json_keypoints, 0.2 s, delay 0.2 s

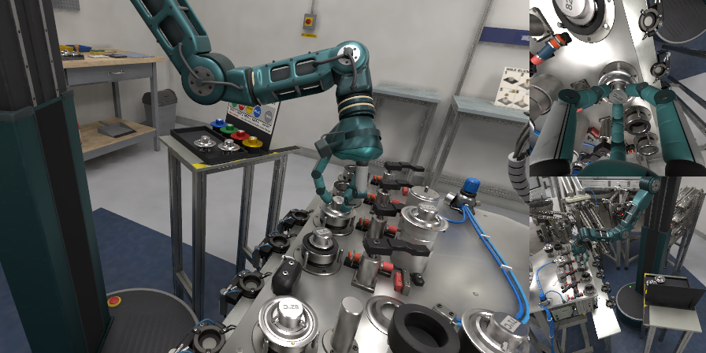R 532 -205 59, 0 0 -100, -13 99 0, 26, tips 0 -21 152, 19 11 152, -18 10 151. Base. Camera 313 -699 338, 13 89 -43, 99 -9 10
{"arm": {"points": [531.5, -204.8, 179.2, 535.2, -227.5, 59.2, 528.9, -181.5, 59.3], "thumb": [0.0, -21.5, 152.1], "index": [19.3, 11.1, 152.1], "middle": [-18.0, 10.4, 151.5]}, "base": [0.0, 0.0, 0.000]}

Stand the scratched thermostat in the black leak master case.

{"arm": {"points": [531.4, -204.3, 198.1, 534.0, -218.8, 78.1, 530.0, -189.3, 78.2], "thumb": [0.0, -14.0, 148.6], "index": [8.8, 4.9, 146.6], "middle": [-9.4, 6.1, 147.0]}}
